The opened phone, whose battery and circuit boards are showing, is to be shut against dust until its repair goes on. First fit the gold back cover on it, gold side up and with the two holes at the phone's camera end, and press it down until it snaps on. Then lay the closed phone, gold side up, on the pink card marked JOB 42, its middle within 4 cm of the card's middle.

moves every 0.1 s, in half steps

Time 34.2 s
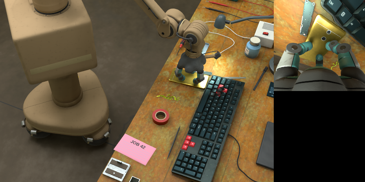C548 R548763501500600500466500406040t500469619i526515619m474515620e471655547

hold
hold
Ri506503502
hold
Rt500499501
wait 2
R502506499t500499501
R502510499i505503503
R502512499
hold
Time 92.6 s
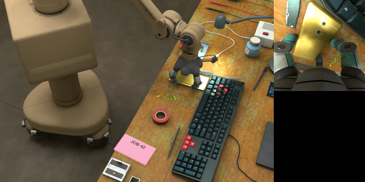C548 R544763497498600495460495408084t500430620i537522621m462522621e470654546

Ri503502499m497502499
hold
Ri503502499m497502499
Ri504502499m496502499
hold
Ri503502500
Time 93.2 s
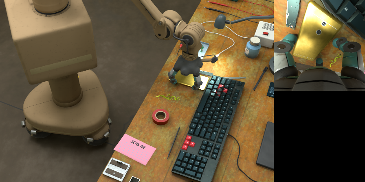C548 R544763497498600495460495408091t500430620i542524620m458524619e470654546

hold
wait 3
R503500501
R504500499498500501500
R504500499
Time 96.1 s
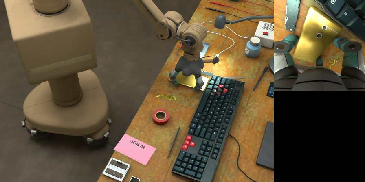C548 R545764497498600494461493408089t500434619i543525620m457525619e471655546

Rt500501500m504498500
Ri495497500m499500500
hold
Ri495497500
Ri495497499
Rt500504501i497498499m503498500
Rt500507501i494496498m506496499
Rt500510501i491495497m510494498
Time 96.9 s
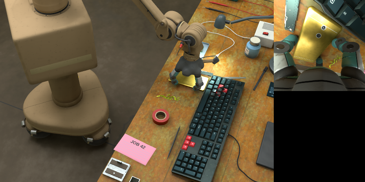C548 R545764496498600494460493408085t500433619i539523620m459523619e471655546

Ri490494497
hold
Rm507496498
Ri493496498
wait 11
Rt500511501i492494497m508494498
Rt500513501i489492496m510493497
Rt500514501i489492496m510493497
Ri490492496m510493497
R498498501i490492496m509493497
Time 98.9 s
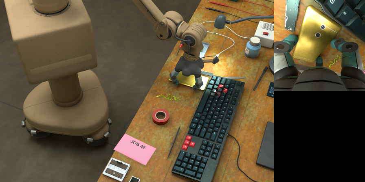C548 R545764496498600494461494408082t500433619i537522620m461522619e471655546

Ri490492496m509493497
Ri491492496m509493497
R501500502t500510501i492495497m507496497
R501502502
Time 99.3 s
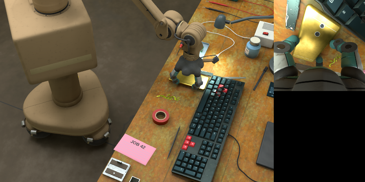C548 R545763496498600495460494408076t500436619i535520619m464521619e470655546

R501500502t500510501i491495497m508496497
hold
R499500503
Rt500512499i489494496m508495497
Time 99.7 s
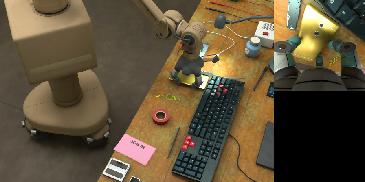C548 R545763497498600495460494408067t500440620i533519619m470517617e470654546

hold
Rm504497499
Rt500507499i494497497m504498499
Ri497498499m502499500
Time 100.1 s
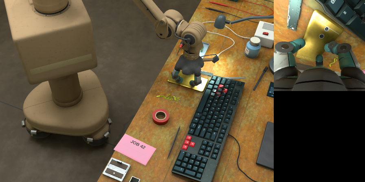C548 R545763497498600494461494408047t500451619i522513614m476514615e470654546

hold
Rt500502500
R500500500500500500500
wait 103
Rt500497501i506503503m496503503
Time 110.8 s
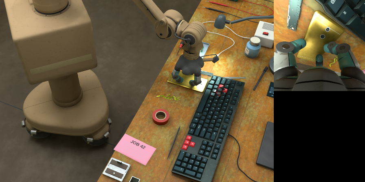C548 R545763497498600494461494408045t500453619i521512614m476514615e470654546

Rt500488501i521512507m481511506
R500498500t500480501i535520506m467519505
Rt500481500i535520502m467519502
Rt500486499i527516498m475515498
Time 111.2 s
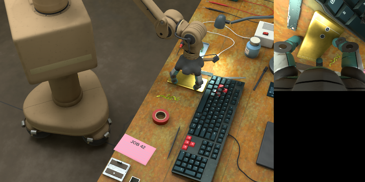C548 R545763497498600494461494408095t500436620i547527622m452528622e470654546

Rm486508497
Rt500497500i507504498m494503498
Ri502501499
hold
R500498500
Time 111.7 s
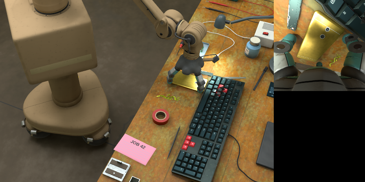C548 R545763497498600494461494408120t500430620i561535619m439535619e470654546

R500496500
R497494499
R497494499
R500496500
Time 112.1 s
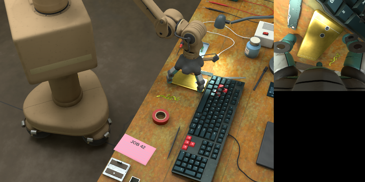C548 R545762497498600494461494408120t500430620i561535619m439535619e470653546

R500496500
R500496500
R499496498
hold
R499498498
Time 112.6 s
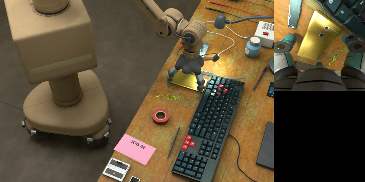C548 R545761497498600494461494408120t500430620i561535619m439535619e470653546

R499498498
R499500496
R499500496
R499500496
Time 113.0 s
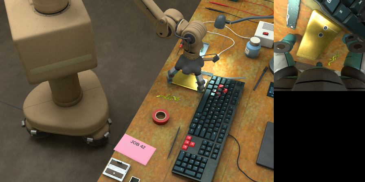C548 R545761496498600494461494408120t500430620i561535619m439535619e470653546

R498500497
R499500496
R499500496
R499500496
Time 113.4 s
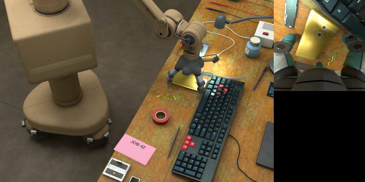C548 R545761495498600494461494408120t500430620i561535619m439535619e470654545

R498500497
hold
R499500498
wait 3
R500500500
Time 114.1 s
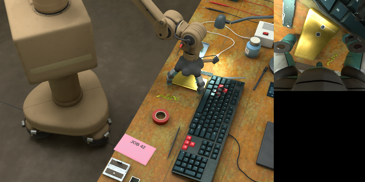C548 R545762494498600494461494408120t500430620i561535619m439535619e470654545

R500502500
R500504500
R500504500
R500504500
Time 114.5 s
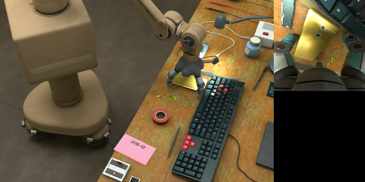C548 R545763494498600494461494408120t500430620i561535619m439535619e470655545

R498506501
R498506501
R498504501
R500502500
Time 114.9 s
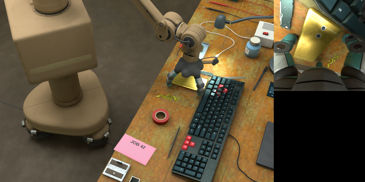C548 R545764494498600494461494408120t500430620i561535619m439535619e470655545

R500502500
hold
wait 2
Rt500503500i496498500m504498500
Rt500507500i493496500m507496500
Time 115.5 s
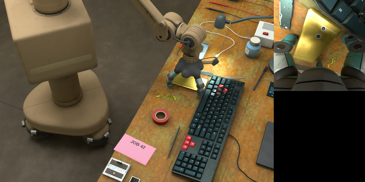C548 R545764494498600494461494408117t500431620i559534619m440534619e470655545

Rt500510500i490494501m509495501
Rt500505500i490494500m510494500
Rt500497500i489494500m511494500
Ri490494500m510494500
